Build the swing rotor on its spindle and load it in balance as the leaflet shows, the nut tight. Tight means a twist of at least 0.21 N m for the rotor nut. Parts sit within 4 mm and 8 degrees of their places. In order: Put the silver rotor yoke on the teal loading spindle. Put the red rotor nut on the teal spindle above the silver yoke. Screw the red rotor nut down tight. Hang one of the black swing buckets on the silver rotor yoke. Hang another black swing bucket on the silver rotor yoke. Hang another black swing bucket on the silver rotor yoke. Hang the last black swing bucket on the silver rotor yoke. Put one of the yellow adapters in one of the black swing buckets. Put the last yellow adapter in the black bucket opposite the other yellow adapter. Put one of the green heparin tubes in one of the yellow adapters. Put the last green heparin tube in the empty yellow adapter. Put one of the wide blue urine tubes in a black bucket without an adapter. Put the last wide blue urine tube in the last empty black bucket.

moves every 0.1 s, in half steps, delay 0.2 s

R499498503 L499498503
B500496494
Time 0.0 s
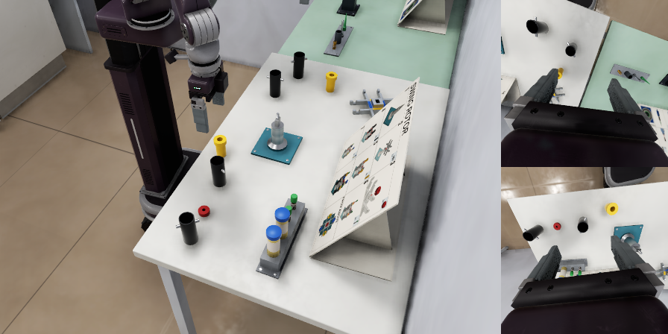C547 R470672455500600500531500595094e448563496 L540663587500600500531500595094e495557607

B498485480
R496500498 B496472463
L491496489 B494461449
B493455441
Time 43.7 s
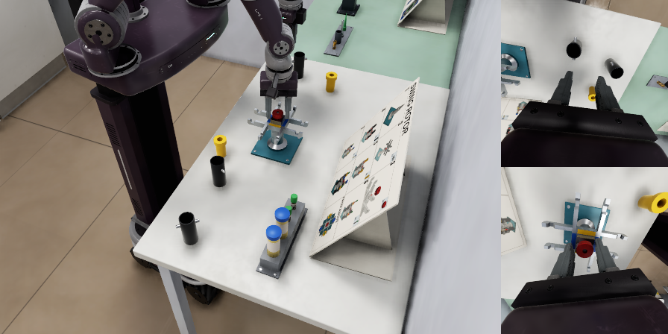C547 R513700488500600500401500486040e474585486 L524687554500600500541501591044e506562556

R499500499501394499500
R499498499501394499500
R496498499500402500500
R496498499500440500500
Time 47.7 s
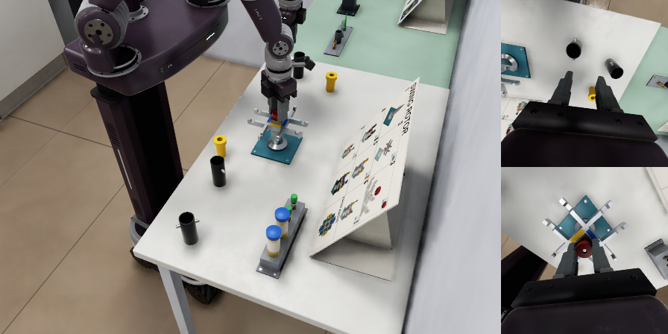C547 R513701488500600501543500410029e475585485 L524687554500600500541501591044e506562556

R497500497499426499500
R497498500500404497500
R497496500500400500500
R497496500500402500500
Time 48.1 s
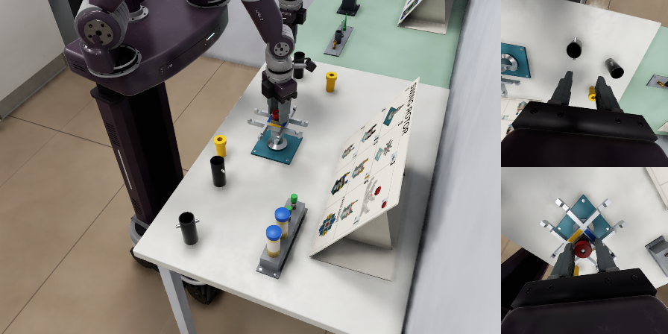C547 R513701487500600500568500427040e475585485 L524687554500600500541500591044e506562556

R497498500500402500500
R497500500500402500500
R497500500500402500500
R497498500500402500500
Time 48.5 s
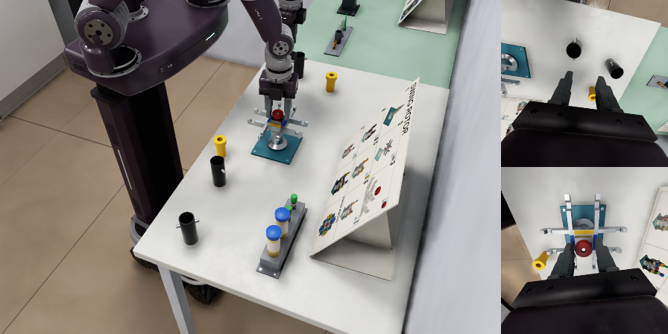C547 R513701487500600500600500493040e475585485 L524687554500600500541501591044e506562556

R497496500500404500500
R499498499500402500500
R499500499500402500500
R499498499500402500500
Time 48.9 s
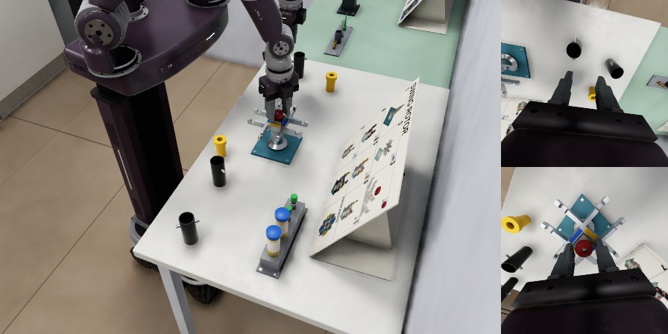C547 R513701488500600500578500563040e475585485 L524687554500600500541501591044e506562556

R496498499500402500500
R496498499500402500500
R497498500499402499500
R499498499499402499500
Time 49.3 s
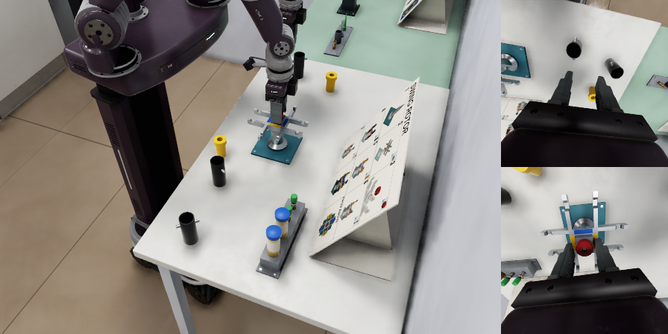C547 R513701487500600500513500599040e475585485 L524687554500600500541501591044e506562556

R497498497500402500500
R497498500500404500500
R497498500500402500500
R497498500500402500500
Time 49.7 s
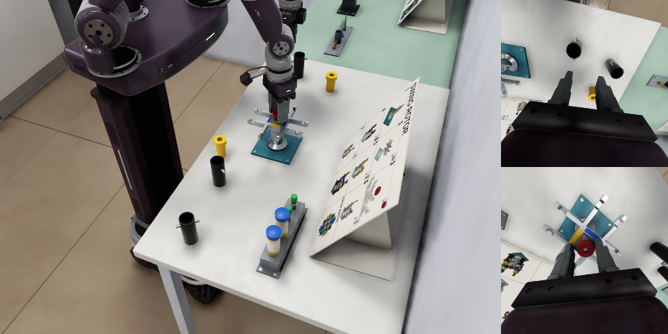C547 R513701487500600500442500582040e475585485 L524687554500600500541501591044e506562556

R497498500500410500500
R497500500499444499500
R499500499499482499500
hold
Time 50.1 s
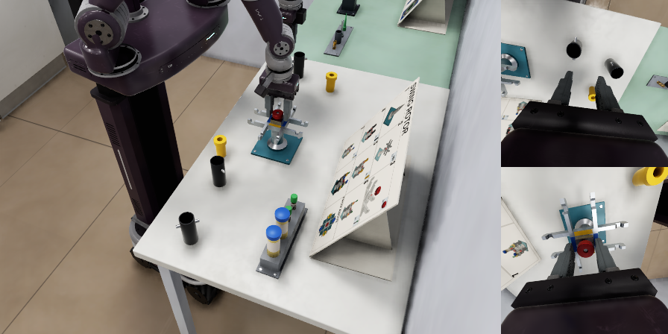C547 R513701487500600500404500526040e475585485 L524687554500600500541501591044e506562556

hold
R494498500500506500460
R494498500501520501500
R497498500503552500500
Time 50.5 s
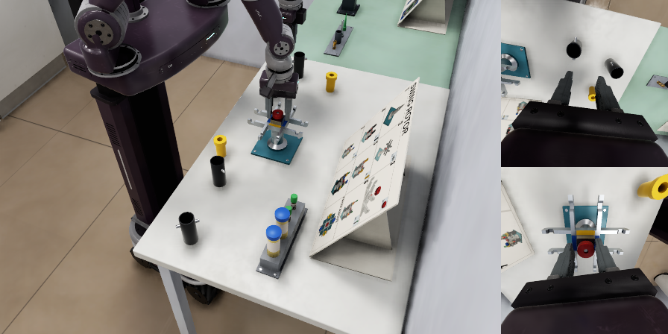C547 R513701487500600500403500524040e475585485 L524687554500600500541501591044e506562556

R499498499501582499500
R499496499500594500500
R500496500500598500500
R500496500500598500500
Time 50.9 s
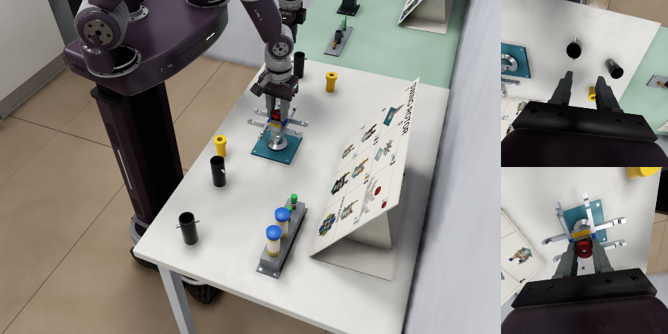C547 R512701488500600501423500564030e475585485 L524687554500600500541501591044e506562556

R501498499500596500500
R501498499500598500500
R501498499500598500500
R501498499499598499500
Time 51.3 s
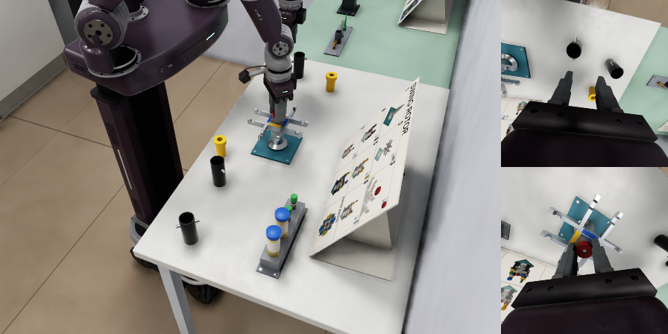C547 R512701488500600500487500599030e475585485 L524687554500600500541501591044e506562556

R501498496499596499500
R501498496500596500500
R501498496500594500500
R500498494499574499500
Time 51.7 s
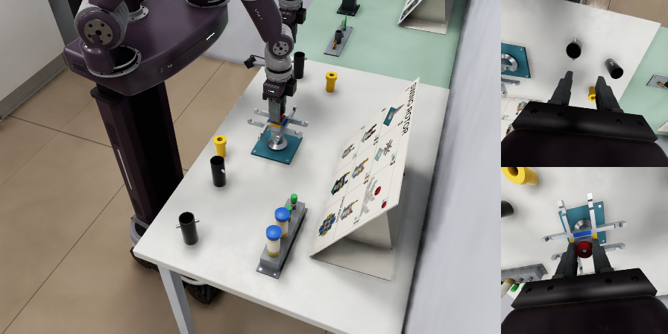C547 R512701488499600500565500576030e475585485 L524687555500600500541501591044e506562556

R500498494499552499500
R500498494499544499500
R498498496499542499500
R498498496499540499500
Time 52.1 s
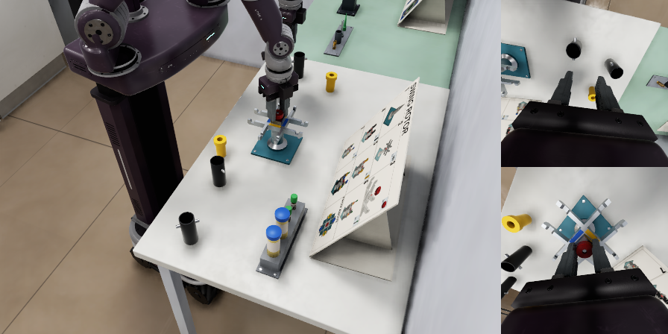C547 R512701488500600500591500543030e475585485 L524687555500600500541501591044e506562556

R498498496500540500500
R498498496500542500500
R498498496499542499500
R498498496499542499500
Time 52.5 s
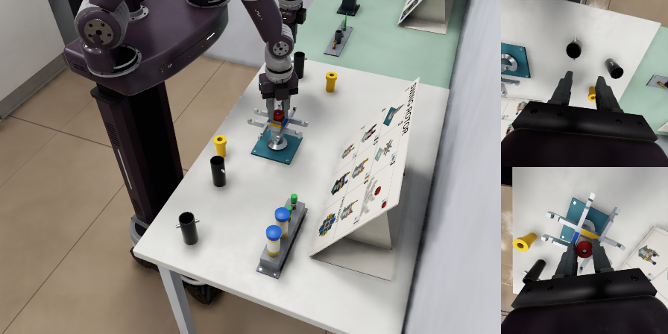C547 R512701488500600501599500512030e475585485 L524687554500600500541501591044e506562556

R497498497500542500500
R497498500500542500500
R499498501500540500500
R499498501500542500500
